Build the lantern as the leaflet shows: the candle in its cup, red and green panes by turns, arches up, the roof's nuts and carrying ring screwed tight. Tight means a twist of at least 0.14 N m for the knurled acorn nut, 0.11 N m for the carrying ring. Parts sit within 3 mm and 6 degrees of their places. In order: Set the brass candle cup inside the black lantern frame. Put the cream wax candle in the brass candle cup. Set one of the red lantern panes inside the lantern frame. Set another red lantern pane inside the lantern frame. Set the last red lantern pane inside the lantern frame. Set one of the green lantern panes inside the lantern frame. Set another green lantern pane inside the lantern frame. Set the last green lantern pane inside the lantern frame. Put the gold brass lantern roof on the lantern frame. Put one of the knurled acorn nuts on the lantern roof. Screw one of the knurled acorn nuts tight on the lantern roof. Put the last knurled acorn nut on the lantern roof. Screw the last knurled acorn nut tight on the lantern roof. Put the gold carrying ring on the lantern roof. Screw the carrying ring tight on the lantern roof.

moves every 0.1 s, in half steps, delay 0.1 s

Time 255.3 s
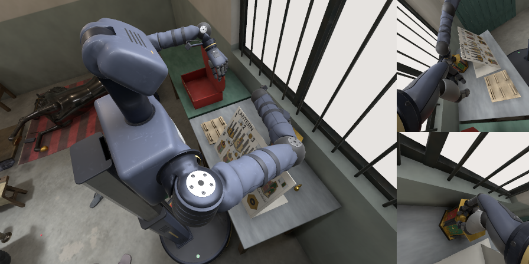C552 R572697399503600495598496478014t513531624i524558625m507562625r490541557l479541551e549636327 L502654451504600494449507585007t516469625i516438626m507456574r490460566l479461560e413610466

R501498498499486502500t501497500i500503500m500503500
R500500500499460502500t500497500i500504500m500504500e524488467
R501500498498424504500t501497500i500507500m500504500r500500502l501499502
R499500497497400507500t501499500r500498503l501498503
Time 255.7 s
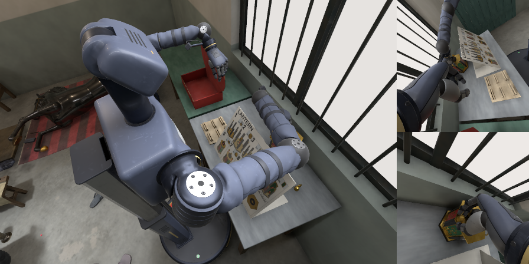C552 R572697399502600494599497488020t514528625i524561625m507564625r490540558l478541552e551634324 L502654451504600494448507585007t516469625i516438626m507456574r490460566l479461559e413610466

R497500496497394507500t501504500i500499500m500498500r500500508l501498507e538472419
R495500497497392507500t501507500i500496500m500495500
R496500498498394508500t501507500i500495500
R498500499499404506500t500501500i500495500m500495500e519464460
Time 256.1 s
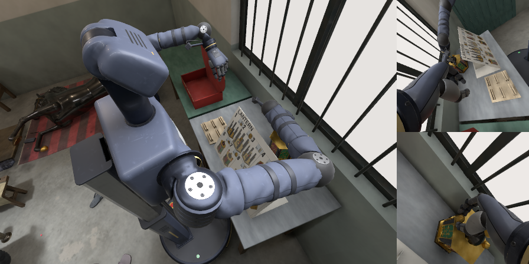C552 R572697399503600493577502564020t515529625i524563625m507564625r490540565l479539559e559629308 L502653450504600494448507585007t516469625i516438626m507456574r490460566l479461560e413610466

R500500500500420504500i500495500m499500500
R501500498499430506500i500495500
R501500498500448504500t500506498i499499499m500498499
R502498501501474503500t500511497i499497498m500494498r500500498l500501498
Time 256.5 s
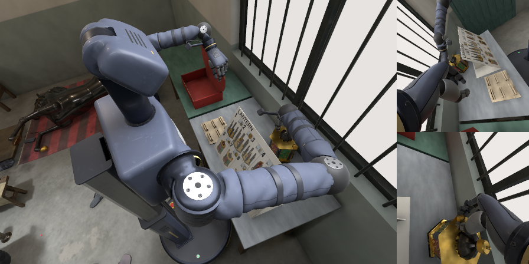C552 R571697399503600493531505595017t516529625i524559626m506562626r490540566l479539560e562623302 L502654450504600494448507585007t516469625i516438626m507456574r490460566l479461560e413610466

R500500500502508501500t501516495i498493497m500492497r500500497l500500497
R500500500501544498500t500512497i499494498m500494498r500500497e497516496
R500498500502566496500r500500497l501500497
R501498503503578495500t501512497r500500497
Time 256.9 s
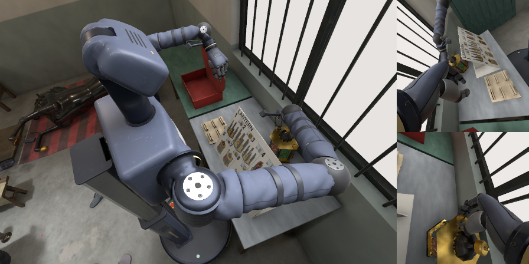C552 R571697399502600494528505596014t515532624i524559625m506561625r490540563l479539557e562624301 L502654450504600494448507585007t516469625i516438626m507456574r490460566l479461560e413610466

R501498503503592495500t502514496i499493498m500493497r500500497l501501498
R502500501503604493500t502516495i498493498m500492497r500500497l500500498e479526554
R502500501503610493500l500500498
R504500502502612492500r500501497l500500498
